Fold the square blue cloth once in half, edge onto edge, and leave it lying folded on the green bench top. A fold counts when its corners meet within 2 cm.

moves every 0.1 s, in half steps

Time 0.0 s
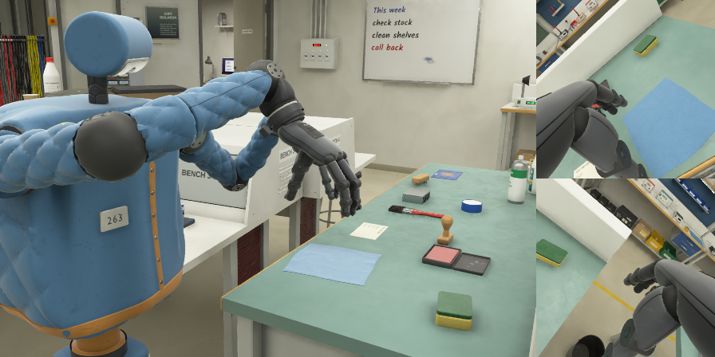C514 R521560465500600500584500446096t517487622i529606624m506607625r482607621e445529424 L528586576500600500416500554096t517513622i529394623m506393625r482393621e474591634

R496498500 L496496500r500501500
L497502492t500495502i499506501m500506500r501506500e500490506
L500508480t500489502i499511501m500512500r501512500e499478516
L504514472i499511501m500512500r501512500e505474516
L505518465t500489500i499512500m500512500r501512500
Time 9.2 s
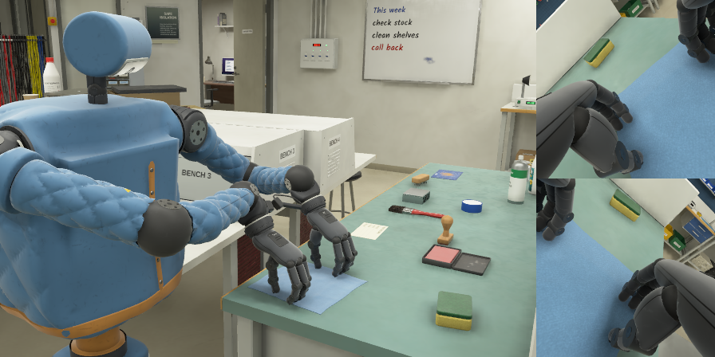C514 R510624510500600500581500442037t516519623i526573624m506572624r485573621e456569454 L536624541501600499427501568038t517482623i526427624m506427624r485427621e485591628

Ri500496500m500495500r500495500 Lt500496500i500504500m500505500r500505500
Rt501504500i500496500m500495500r500495500 Lt500495500i500504500m500505500r500505500
Rt501504500i500496500r500495500 Lr500505500
Rt501505500i500496500m500496500r500494500 Li500503500m500504500r500505500
Ri500496500m500496500r500494500 L498506500t500495500i500503500m500504500r500505500
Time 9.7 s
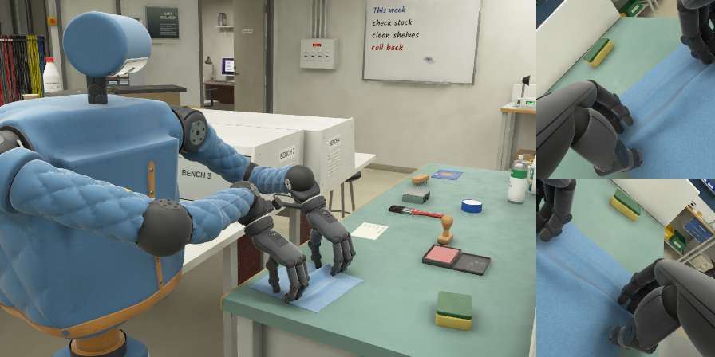C514 R510624510500600500581500442029t516521624i525567624m506566624r486565621e456569454 L536624542500600500427501568031t516480624i525432624m506434624r486435621e485591628

R498506496t501505500i500496500m500496500r500494500 Lt500494500i500503500m500504500r500505500
Rt501506500i500496500m500495500r501494500 Li500503500m500504500r500505500
Ri500496500m500495500r501494500 Lt500493500i500503500m500504500r500505500
Rt500506500i500496500m500495500r501494500 Lt501493499i500503500m500504500r500505500
Rt500507500i500496500m500495500r501494500 Lt501492499i500503500m500505500r500505500
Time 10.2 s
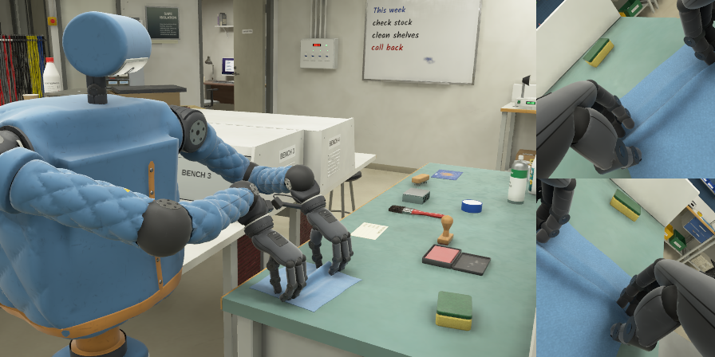C514 R510624511500600500581500442019t516525624i525561624m506559624r487556621e456569454 L535624542500600500427500568023t516477624i525437624m506440624r486442621e485591628

Rt500507500i500496500m500495500r501494500 Lt501492499i500503500m500505500r500506500
Rt501507499i500496500m500495500r501494500 Li500503500m500505500r501506500
Rt501508499i500496500m500495500r501494499 Lt500494500i500503500m500504500r501506500
Rt501507500i500496500m500495500 L498506500500500500500i500503500m500504500r501506500
Ri500496500m500495500 Lt500494500i500503500m500504500
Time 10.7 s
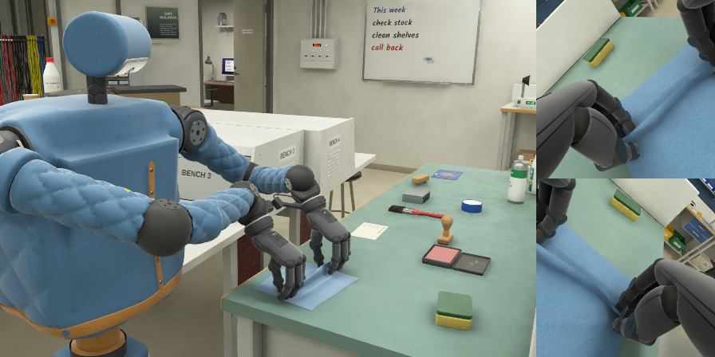C514 R510624510501600500581499442004t516533624i524556625m506552625r487548621e456569454 L536624542500600500427500568012t516472624i525441624m506447624r487451622e485591628

R498506496500502500500t500505500i500495500m500495500 L498506500t501493500i500503500m500505500
Rt500507500i500495500 Lt501492499i500503500m500505500
Rt500508500i500495500 Lt501492499i500504500m500504500
Rt501504499 Lt500491499
Rt502515495i499493497m500495498 Li500504500
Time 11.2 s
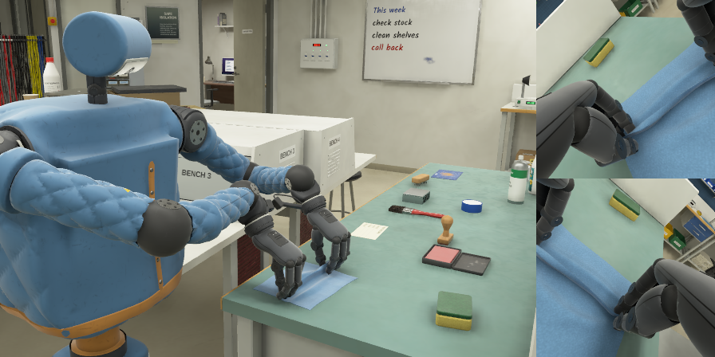C514 R510624510500600500581500441000t516535625i524551625m506549625r487547621e456569454 L536624542500600500427501568000t516466624i524446624m506452624r487453621e485591628

Rt503525490i499487494m500492496 Lt500494500i500504500
Rt504531487i499484493m500491495 Lt501493500i500504500
Lt501492500i500504500
Lt501491499i500504499
Lt500490499
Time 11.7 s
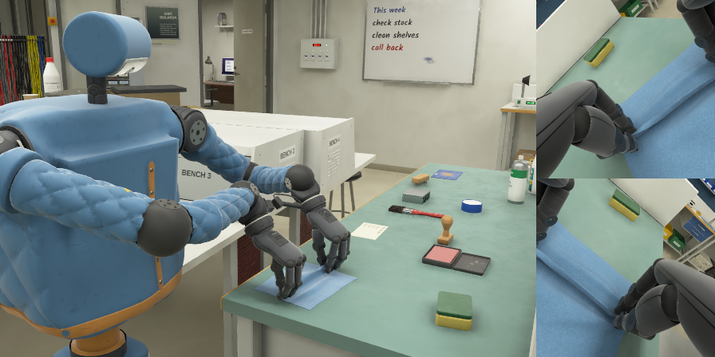C514 R510624510501600500581500441000t516537624i524550625m506548625r487547621e456569454 L536624542500600500427501568000t516464625i524449625m506451625r487453621e485591628

Lt502484495i499507498m500504498
Lt503474490i499512495m500507496
Lt504466485i499517493m500510495
hold
hold
Lm500509495
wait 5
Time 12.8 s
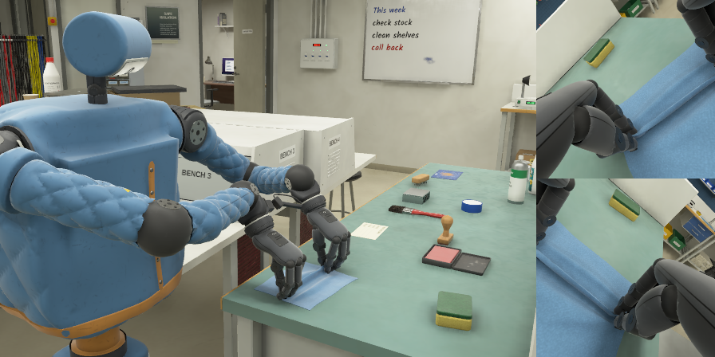C514 R510624510501600500581500441000t516537624i524550625m506548625r487547621e456569454 L536624541501600499427501568000t516463625i524450625m506452625r487453621e485591628

R496490498498498500500 L496490500500502500500
R496470500498494500500 L494470502500504500500
R494448502500494500500 L494446502500506498500
R490434503500496500500 L492434503502506500500
R490430503500496500500 L490430503500504500500
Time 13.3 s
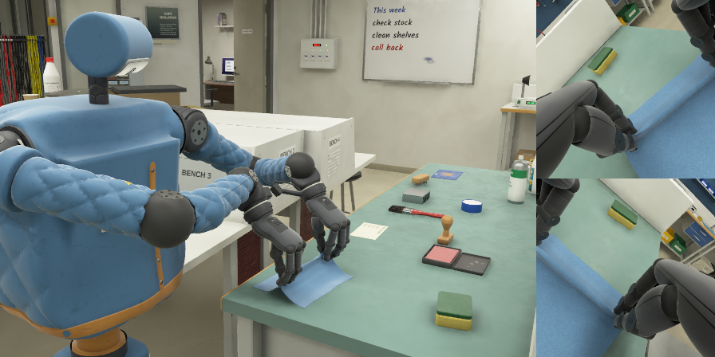C514 R509614511501600499583499444000t516538624i524550625m506548625r487547621e457563453 L535614542500600500429500571000t516463625i524450625m506452625r487453621e489586629

R492430505 L492430505500504500500
R492436505500498500500e506450498 L492436505
R492446503e506442500 L492446505
R494462502e504454500 L494460502
R494476502e502472502 L496474500
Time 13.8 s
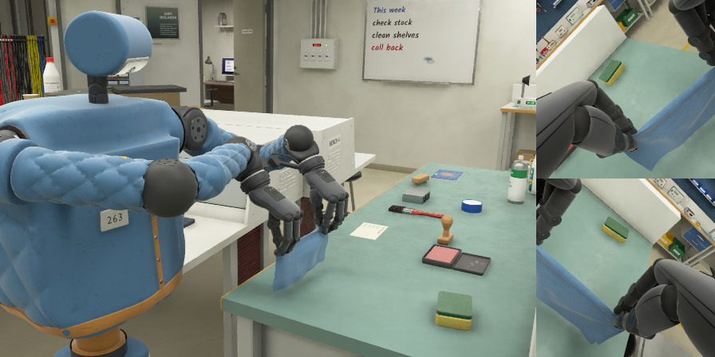C514 R508599512501600500584499446000t516538624i524550625m506548625r487547621e458550452 L533599543500600500431500572000t516463625i524450625m506452625r487453621e493578630

R496488500e500486500
L496494500
L496498500
hold
hold
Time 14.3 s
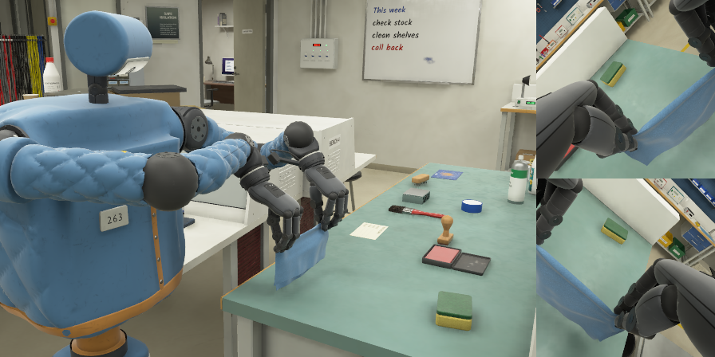C514 R508598512500600500584499446000t516538624i524550625m506549625r487547621e458548452 L533598543500600500431500572000t516463625i524450625m506452625r487453621e494577630

hold
R505506492504500506500 L506506494504500504500
R517518483509500511500 L517518485509500509500
R528530472513500513500 L528530474511500513500
R534538467515500515500 L536538467513500517500
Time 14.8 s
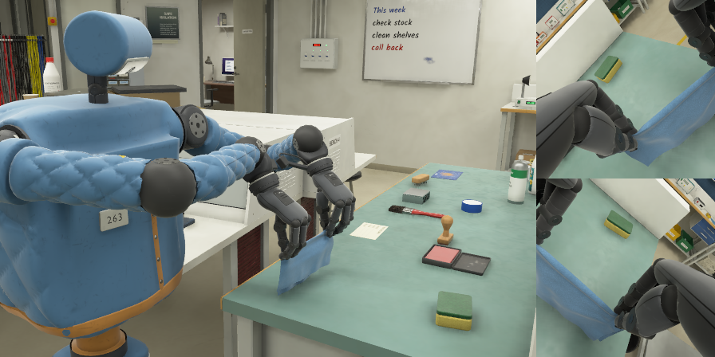C514 R512602509493600505584509446000t516538624i524550625m506549625r487547621e458551450 L537602540493600505431492572000t516463625i524450625m506452625r487453621e499578624

R539542463515500519500 L539542463515500519500
R541544461517500519500 L541542461517500519500
R543544459517500517500 L543542461517500517500
R541542459515500517500 L541542461515500515500
R537538465513500515500 L537538465513500515500
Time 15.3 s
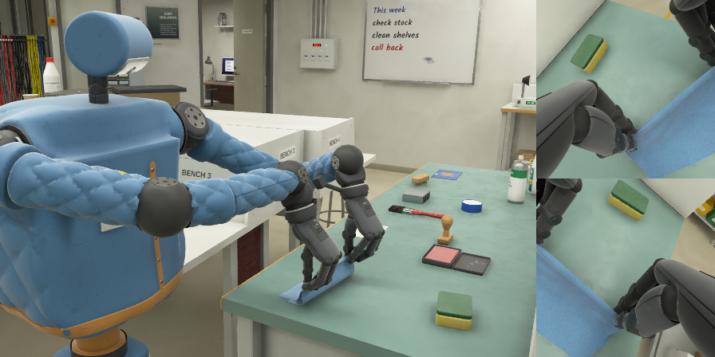C514 R523615499475595520580532449000t516539624i524550625m506549625r487547621e457558449 L549615530475595520435468569000t516463625i524450625m506452625r487453621e510586602

R532532471511500513500 L532532471511500513500
R524524478509500509500 L524524478509500507500
R517518483506500506500 L515518485506500504500
R505510490 L507508491502500502500
hold
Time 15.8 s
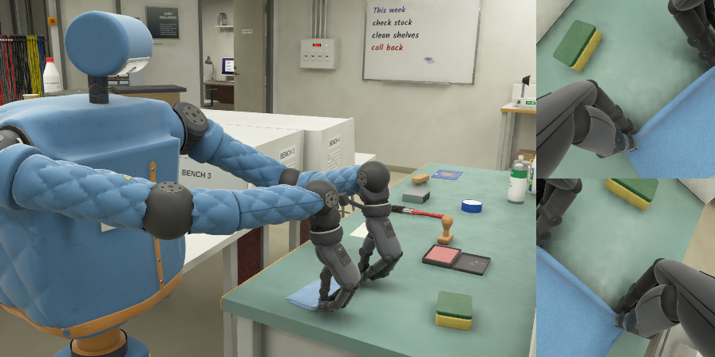C514 R530622494467590527576542452000t515539624i524551625m506549625r487547621e457561454 L555621525467590527438458566000t516463625i524450625m506452625r487453621e514587590

hold
hold
hold
hold
R500494498t505526488i499484493m500491495r500501501 L500496498t505468486i499515493m500508495r500499500
R502492496t503511495i500499499m500505499r499510502 L502494496t502485495i500500499m500494500r499488502
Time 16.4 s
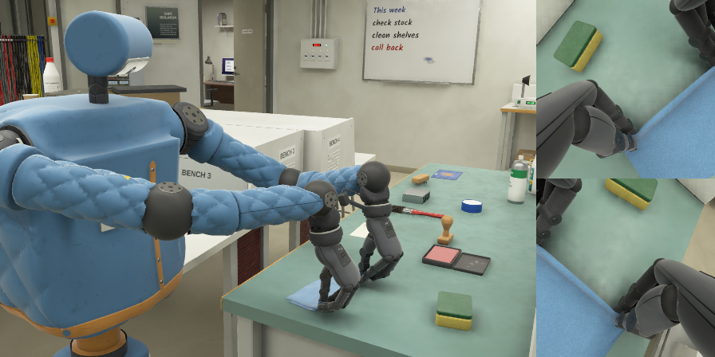C514 R530621494467591527577542451000t515539624i524551625m506549625r487548621e457561454 L556621525467591527438458566000t516463625i524450625m506452625r487453621e514587590

R502492496500500498500t501482501i502524503m500523502r498528503 L502492496500500498500t501515500i502476502m500476502r497470503
R502492496498500496500t501466501i504540501m500542501r497538501 L502490496498500496500t501532499i503465501m500457501r497463500
R502490494498500496500t501461500i503534499m500535499r497529499 L502490494496500496500t501537499i503465499m500464499
R502490496498500496500t500474499i502516498m500520498 L504490494496500496500t500527498i502480498m500480497
R504490494496500496500t500489499i501507498m500508498r499509498 L504488494498500496500t500511499i501489499m500492498r499491498
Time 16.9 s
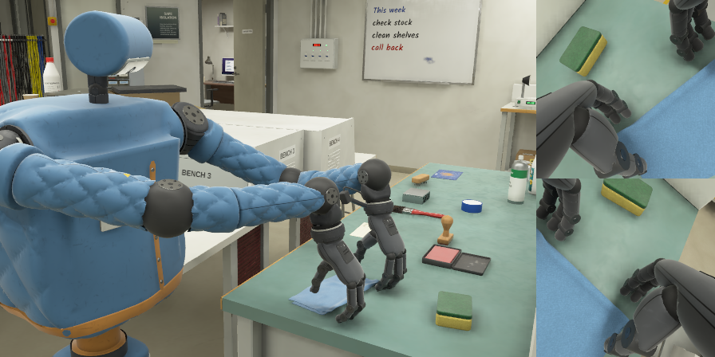C514 R532620493470592525578539451067t517505624i527587626m506589625r484585622e457560454 L557620524470592525437461567066t517494624i527414625m506411625r484414622e514586590

R504486494496500494500m500503499 L506484494496500494500
R502478494493500492500 L504478494493500492500i500497500
R499468492493500490500 L504468498493500490500
R491452493491500487500 L502452506491500487500
R479440494487500485500e495478464 L499440516487500485500
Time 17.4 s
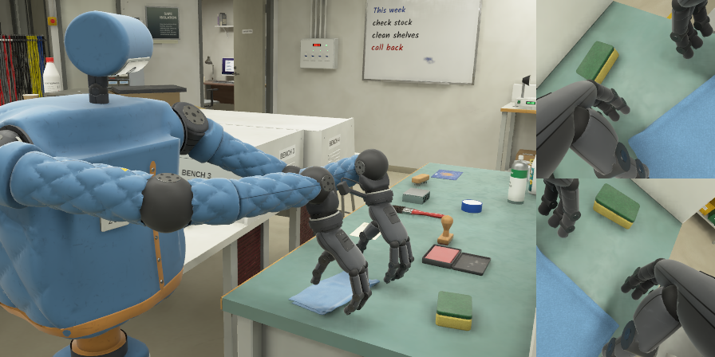C514 R533613491478596519581529448074t517501624i528591625m506592624r483591621e457556450 L559613523478596519434471569073t517498624i528409625m506408624r483409621e514585592

R464434497485500483500 L492434533485500483500
R450432500485500481500 L490432547485500481500
R438436505485500483500 L484436557485500483500
R432448507485500485500 L479446562485500485500
R440464509487500487500 L480462554487500485500
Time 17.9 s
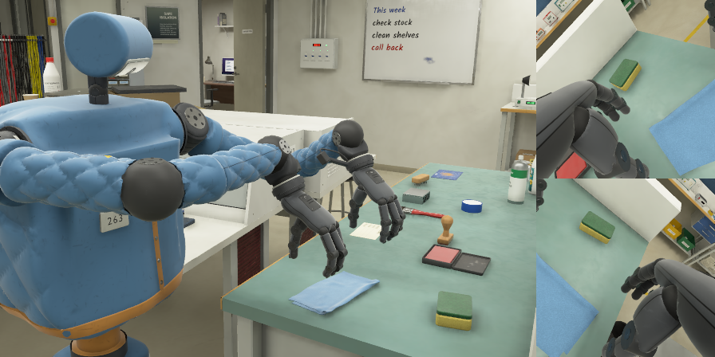C514 R520596491495600505584507446074t517502624i528591625m506592624r483591621e454547438 L557596536494600505431493572073t517498624i528409625m506408624r483409621e509580612

R452476508489500489500 L481476542489500489500
R472488504494500494500 L488488521496500494500
hold
L498498498500500500500
L498498500
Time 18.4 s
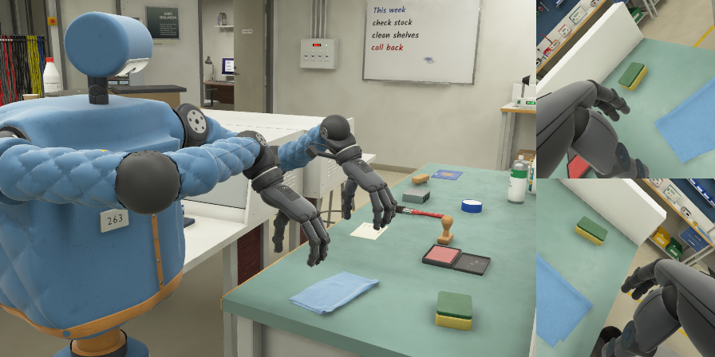C514 R514594491500600500584500445074t517502624i528591625m506592624r483591621e454545436 L555593541500600500430500572073t517498624i528409625m506408624r483409621e504577620

hold
hold
hold
hold
hold
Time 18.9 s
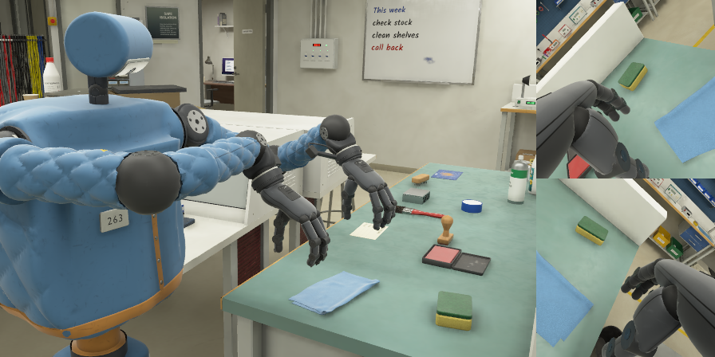C514 R514594491500600500584500445074t517502624i528591625m506592624r483591621e454545436 L555593541500600500430500572073t517498624i528409625m506408624r483409621e504577620

hold
hold
hold
hold
hold
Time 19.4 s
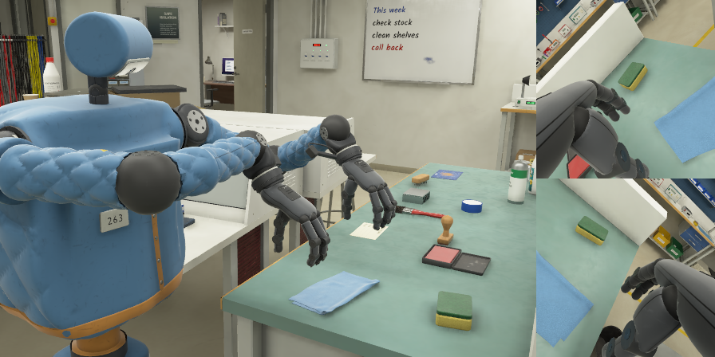C514 R514594491500600500584500445074t517502624i528591625m506592624r483591621e454545436 L555593541500600500430500572073t517498624i528409625m506408624r483409621e504577620

done
